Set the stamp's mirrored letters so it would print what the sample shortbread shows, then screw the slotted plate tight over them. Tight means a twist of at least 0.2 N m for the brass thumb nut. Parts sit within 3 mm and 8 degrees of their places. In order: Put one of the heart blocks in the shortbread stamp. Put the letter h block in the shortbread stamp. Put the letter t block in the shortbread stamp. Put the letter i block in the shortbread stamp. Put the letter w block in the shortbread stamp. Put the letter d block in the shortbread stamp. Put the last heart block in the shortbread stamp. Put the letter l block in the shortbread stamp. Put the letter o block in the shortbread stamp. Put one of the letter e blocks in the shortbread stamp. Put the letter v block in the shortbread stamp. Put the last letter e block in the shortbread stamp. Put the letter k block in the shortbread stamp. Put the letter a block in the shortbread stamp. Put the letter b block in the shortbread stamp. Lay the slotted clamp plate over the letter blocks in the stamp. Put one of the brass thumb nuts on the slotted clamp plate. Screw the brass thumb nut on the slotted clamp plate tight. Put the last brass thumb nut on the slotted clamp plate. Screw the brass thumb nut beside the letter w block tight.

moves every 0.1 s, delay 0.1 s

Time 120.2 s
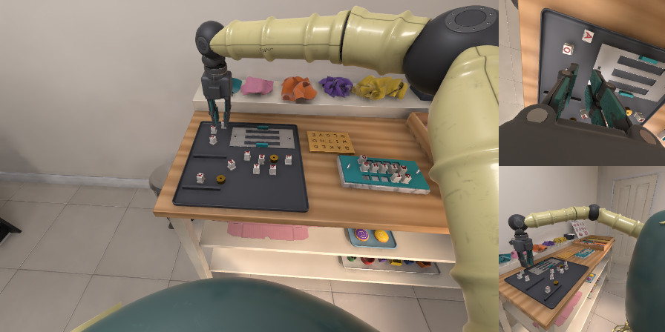C547 R469605407500600499600500495023e565531338

R483519508
R496512504501499501500
hold
R500499500501500500500
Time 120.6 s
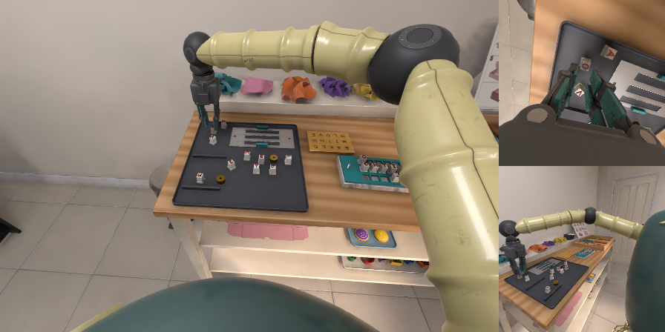C547 R464610409500600499600500498023e560535340

hold
R500501501
R501507504500499500500
R500514506
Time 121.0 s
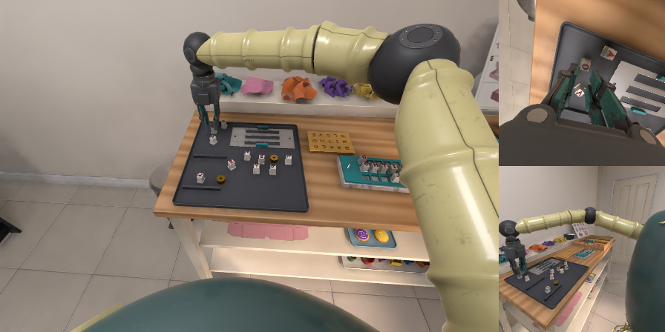C547 R464611410500600500600500498023e560535340

R500516504
R500514501
R501508500
R501502500500500500487
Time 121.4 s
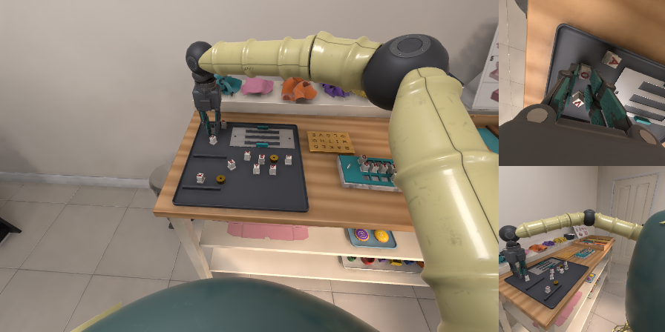C547 R464617411500600500600500498023e559539341

hold
hold
hold
R500498500
R499490500501500500494
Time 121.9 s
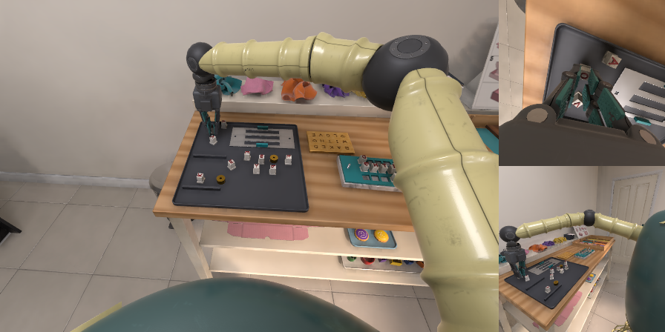C547 R464617411500600500600500498015e560539341

R501479499
R508465496500501500500
R517458491499502500500
R533467484499507500500
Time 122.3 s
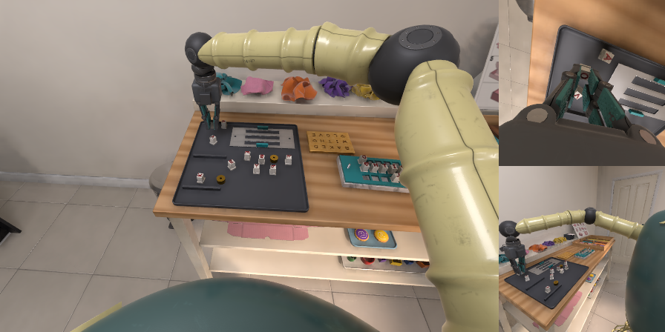C547 R467606410500600501600500497015e564531338

R548484478500512500500e551483485
R556494476499517500500
R556499475499521500500
R555500475499524500500
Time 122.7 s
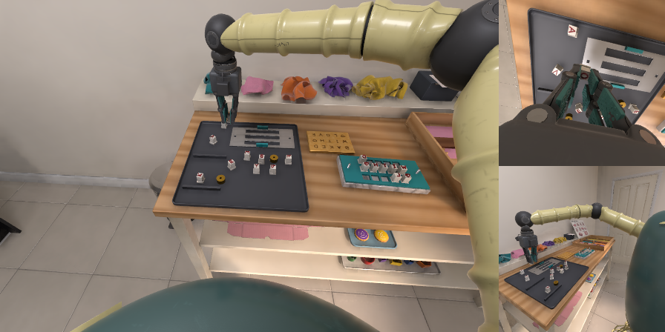C547 R487599401500600501597500477015e586523330

R556501474499526500500
R557500475499526500500
R557501475499526500500
R556501475499526500500
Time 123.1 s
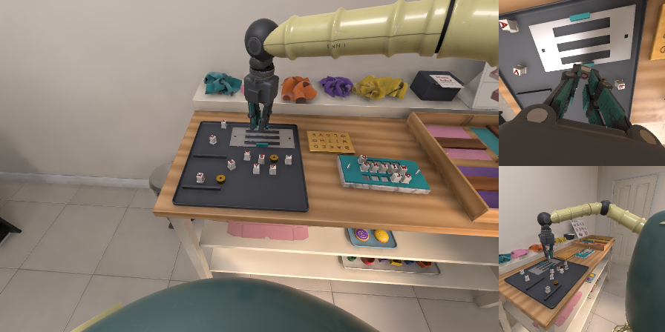C547 R511599390500600501582501443015e608516317

R556500474499525500500
R556500475499525500500e542491464
R556500475499526499500e540493463
R556501475499526499500
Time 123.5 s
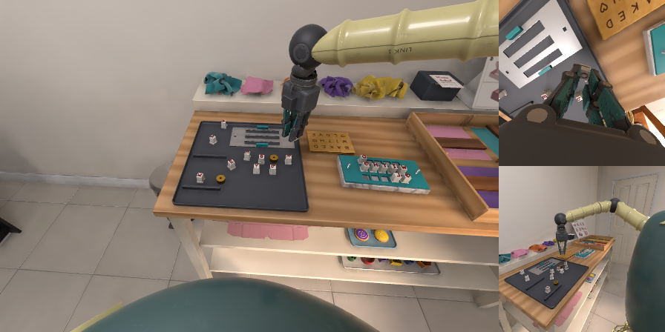C547 R538599377500600501550501414015e626511301

R556501475499526500500
R556500475499526500500
R556500476499525500500
R556501476499523499500e532501456
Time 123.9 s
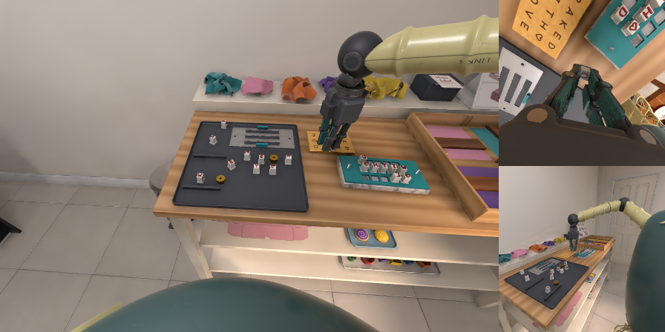C547 R559599368499600501519501402015e642509281

R556501475499521499500e531505456
R555504475499516499500e530508456
R551509477499511500500
R536518484499506500500
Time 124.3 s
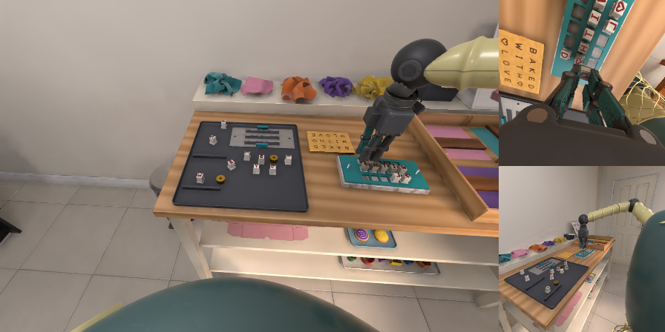C547 R583600357499600500492500400015e655513262

R520523491
R507522497
R501515500500500499500
R500508499
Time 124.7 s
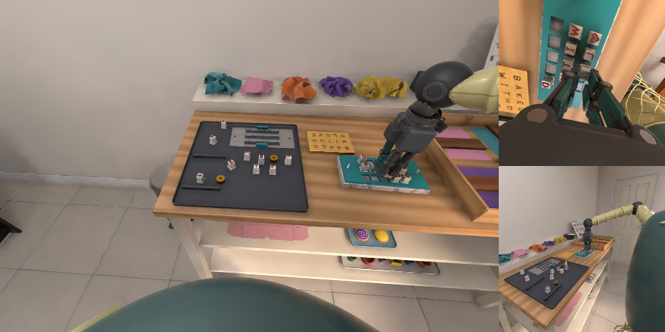C547 R591609354499600500488500401015e658516260

R500503499
hold
hold
R499502501
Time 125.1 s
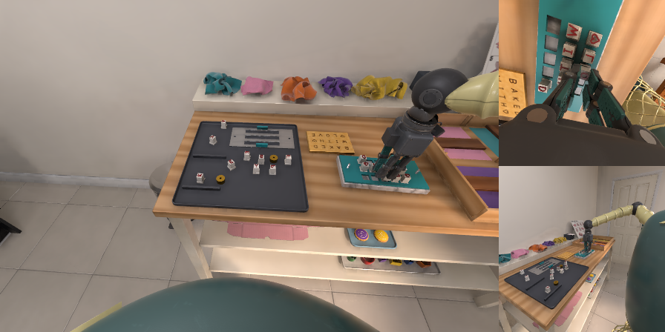C547 R591611354500600500488500401015e658517260

R500504501
R500504501
R500503500
R499504500
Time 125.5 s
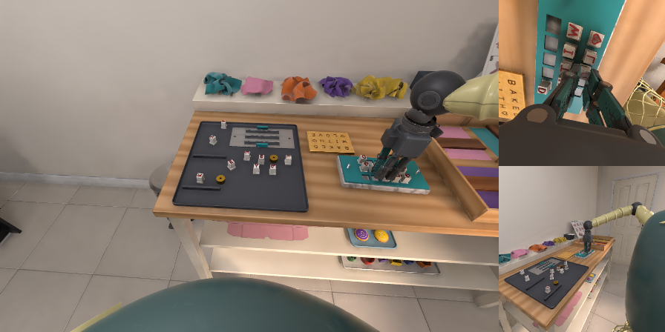C547 R591612354500600500488500401015e658517261

R499505500
R500503500
hold
hold
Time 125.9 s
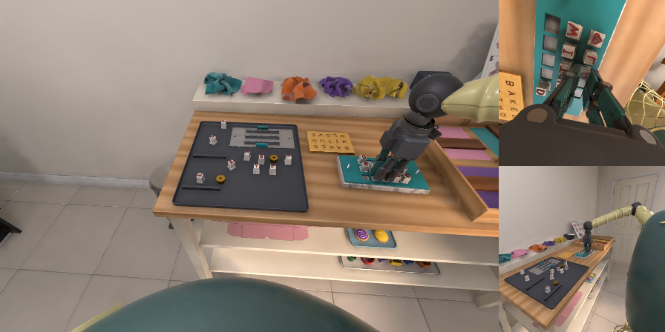C547 R591613354500600500488500401015e658517261

hold
R499501499
hold
R499501499500500500514
R500501499500500500506
hold
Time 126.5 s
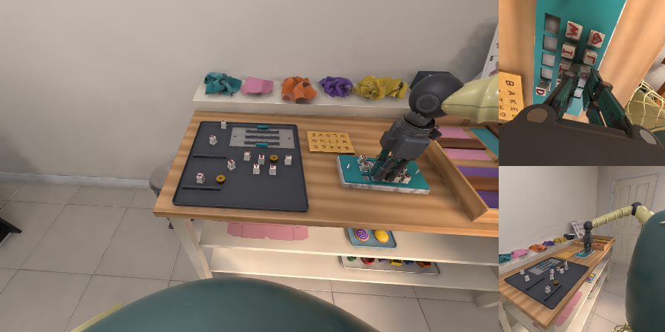C547 R591614353500600500488500401029e658517261

hold
R499498500
R499493500
R499487501
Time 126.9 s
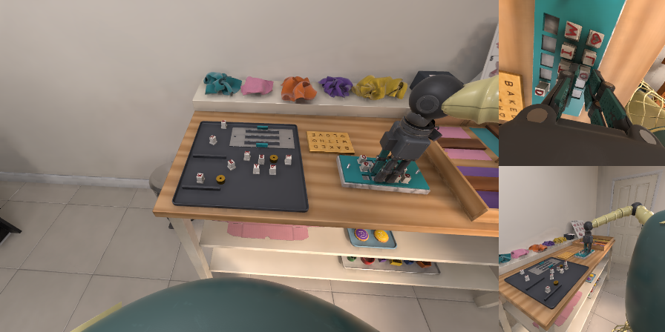C547 R591613353500600500488500401021e658517261

R500483501
R498482501
R487483501e495494503
R473485503500499500500
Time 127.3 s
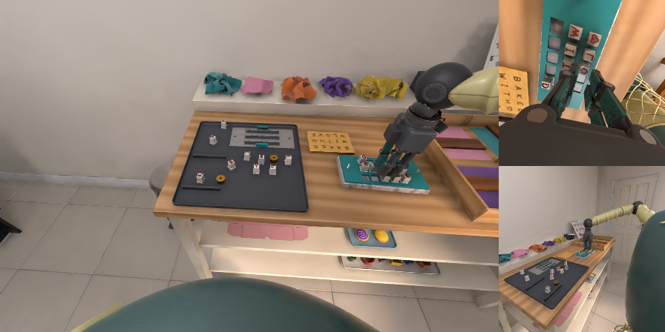C547 R589605354500600500488500401021e656514260

R457491505500496500500
R445496506500493500506
R439499507499490500500e472489540
R439500507500488500500e471493541
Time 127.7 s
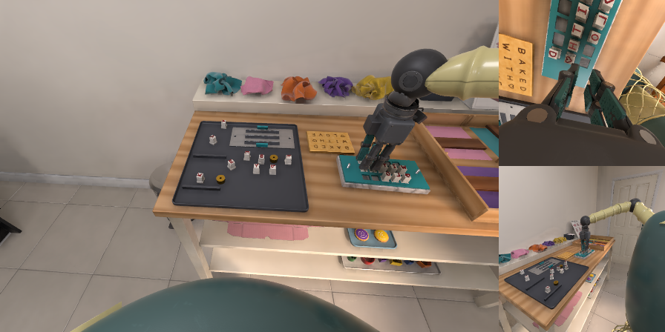C547 R571602356500600500496500400026e646508274

R440500507500487500496
R439500507500486501500
R439500507500486501500
R439501507500486501500e464499537
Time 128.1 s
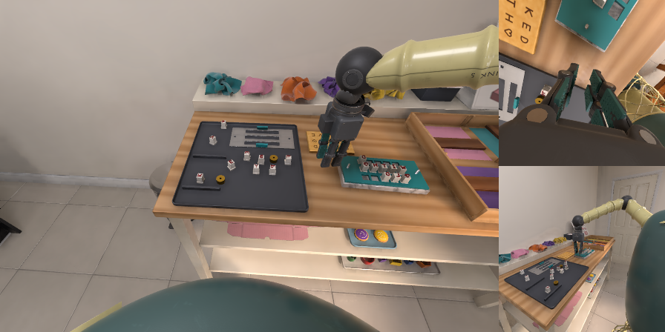C547 R544602359501600500515500401023e631505291

R439500507500485501500e463502537
R440500508500486501500e461502535
R440500508501486501500e459502533
R440500508501486501500e458504532
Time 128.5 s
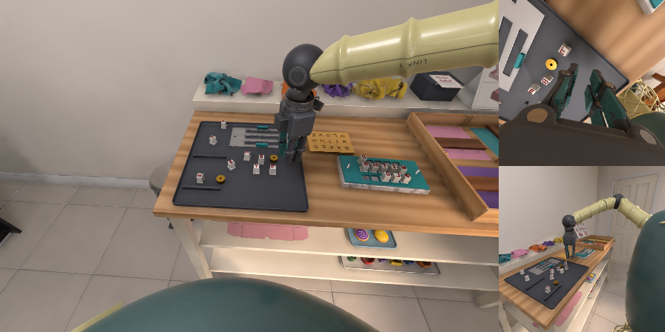C547 R518602362501600499536499407023e613505306

R440500508500486501500e455505531
R440502507500487500500e454506529
R442508507501490500500
R448514506501493501500
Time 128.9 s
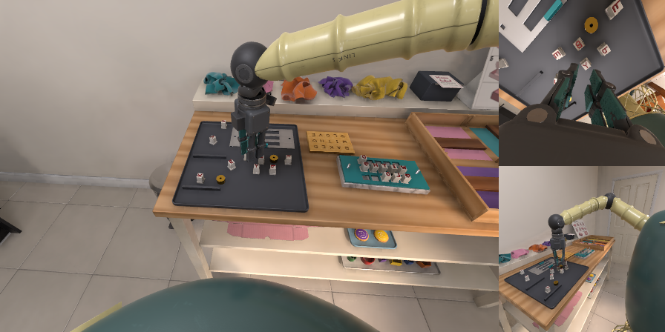C547 R489604366501600500555499417023e593508320

R465517504
R483518503
R495511501501499501500
hold
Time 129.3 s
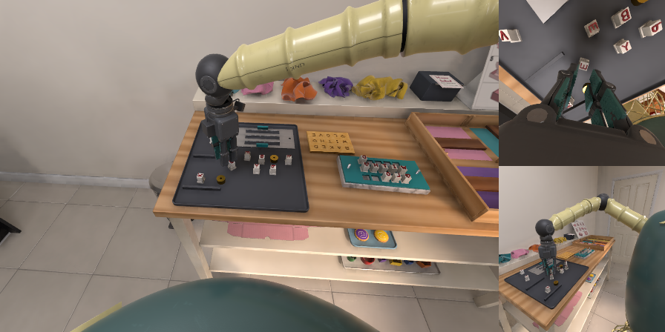C547 R479610367500600500558500418023e584511325

R500500500500500500500
hold
R501501501
R503506501500499500500
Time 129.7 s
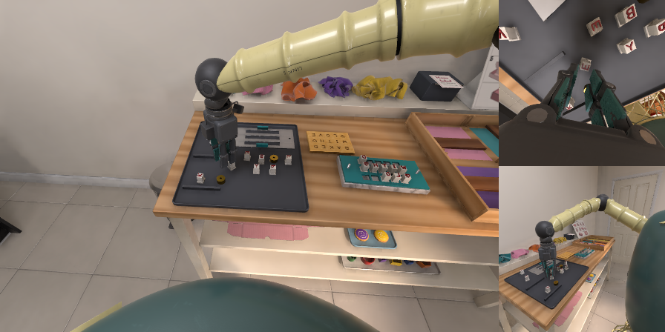C547 R479611367500600500558500419023e584512325

R505513502500498500500
R503516502
R501514501
R500508500
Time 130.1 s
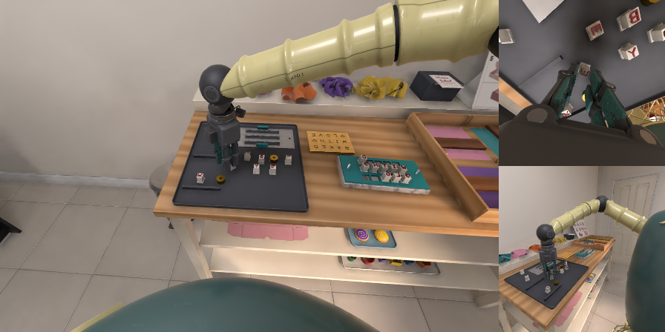C547 R480617368500600500560500420023e584514326

R500501500500500500487
R500499500
hold
hold
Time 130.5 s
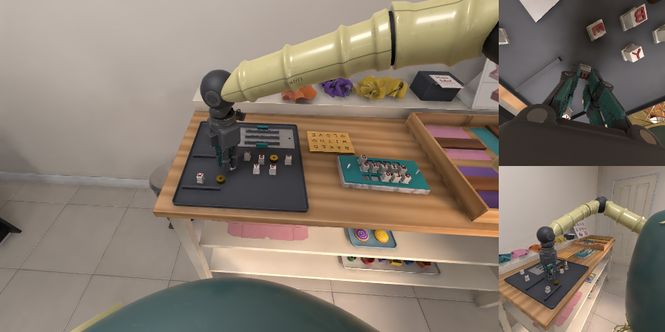C547 R480617368500600500560500420015e584515327

R500498500
R500490499500500500493
R501480499
R509467499500498500500
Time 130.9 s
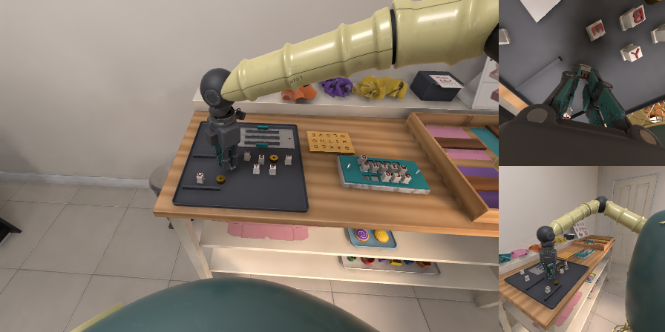C547 R480614368500600500560500420015e585512325

R520459500500494500500e524488484
R537467500500485500500e540497483
R552484501500476500500
R556496502499469500500
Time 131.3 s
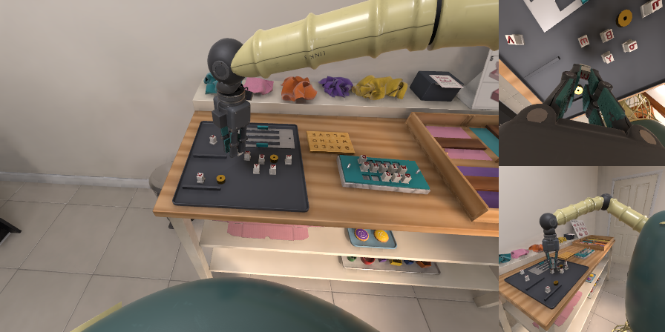C547 R495600368500600501576501434015e601511318

R554500502499465499500
R552501501500463499500
R552500501500462499500
R552501501500462500500e543524480
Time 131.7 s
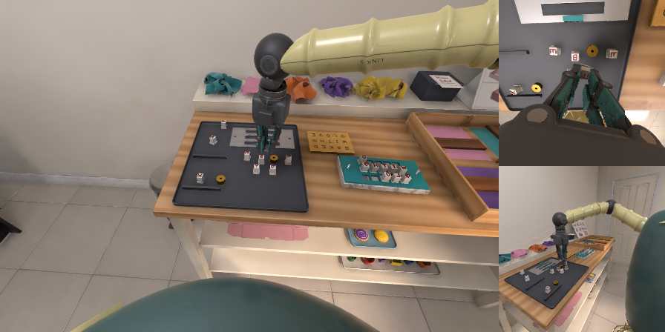C547 R516600368500600500597500476015e622519310

R551501501500463499500e541524479
R551501501500463499500
R551500501500462499500
R552500501499462499500
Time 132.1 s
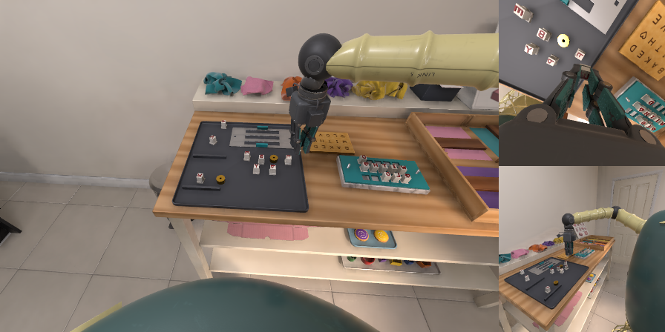C547 R538600369500600501595500533015e639529299

R551500501499463499500
R550500501500463500500
R551500501500462500500e528520473
R553499501500463499500e525518473
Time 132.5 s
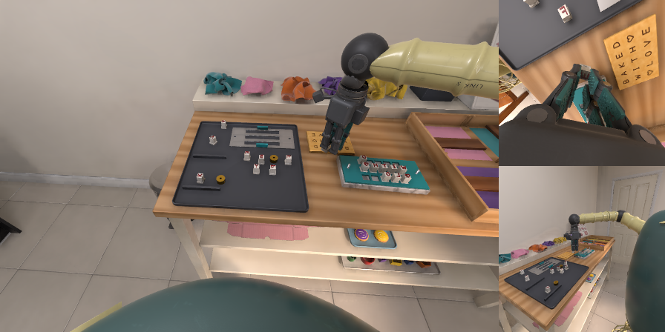C547 R561600369499600500562500578015e652537287

R554500501500465499500e524517471
R555504501500471499500
R554508500500479499500
R539516501500488500500
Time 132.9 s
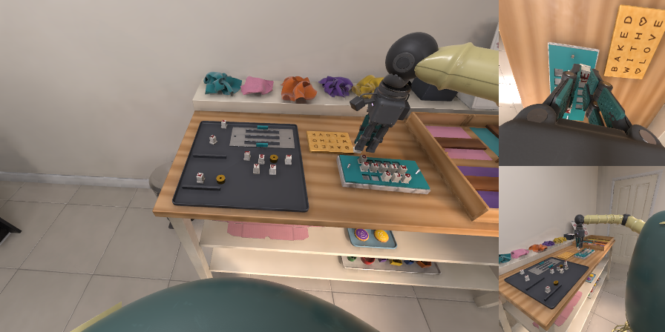C547 R585601369500600500519500598015e662543274

R521523501
R507522501500499499500
R501515500
R499507500
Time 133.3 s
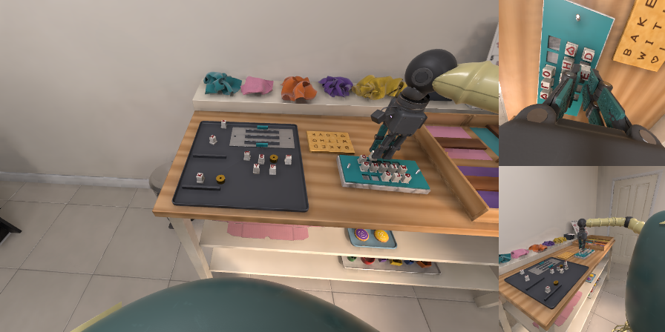C547 R594609369500600500512500599015e664548272

hold
R499500500
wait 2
R499501500
R499503500
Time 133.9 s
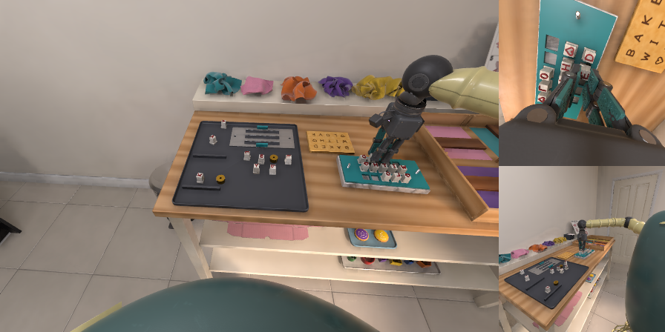C547 R594610369500600500512500599015e664548272

R499504500
R499503500
R499503500
R499504500
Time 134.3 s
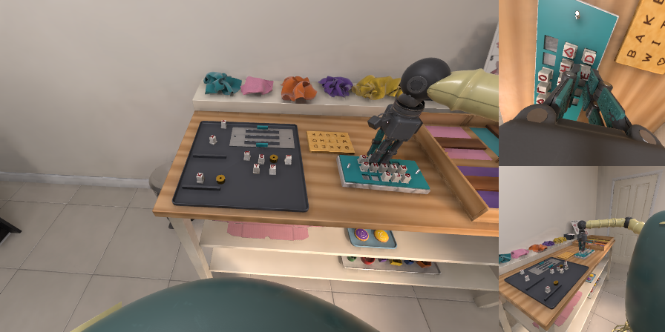C547 R593612369500600500512500599015e664548272

R499503500
hold
hold
R500500501
R500500503
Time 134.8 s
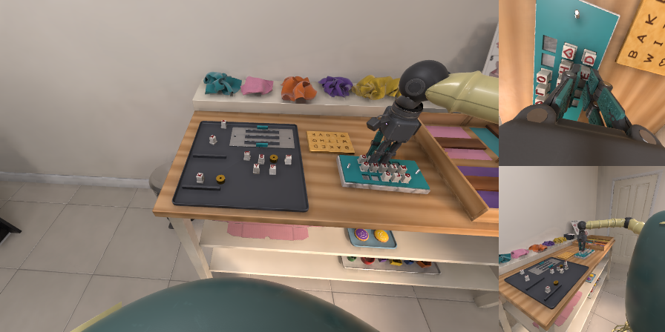C547 R593613370500600500512500599015e664549273

hold
R500500502501500500515
R500500502501500500506
hold
